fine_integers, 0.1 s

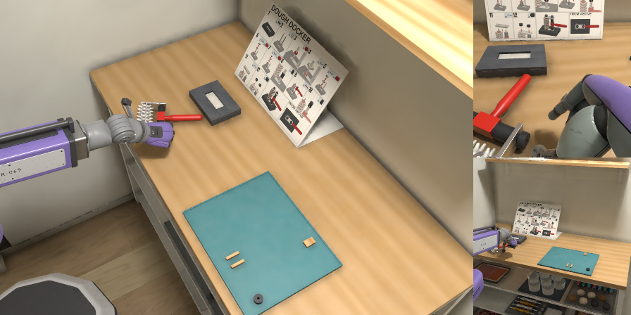R 675 -68 61, 29 49 -82, 78 -62 -9, 20, tips 15 20 122, 15 74 123, 6 36 87, -9 31 78, -18 33 70. Base. Camera 133 -940 1172, 45 44 -78, 70 -71 0
67546,-6821,6116,-24602,-11452,-7024,1960,1524,2049,12181,1534,7399,12331,606,3618,8694,-882,3120,7840,-1833,3261,7046,0,0,0

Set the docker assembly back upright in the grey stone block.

67609,-6080,5413,-24329,-10401,-7665,1939,1513,2065,12176,1532,7511,12328,640,3628,8685,-884,3126,7792,-1809,3284,7094,-25,1,0
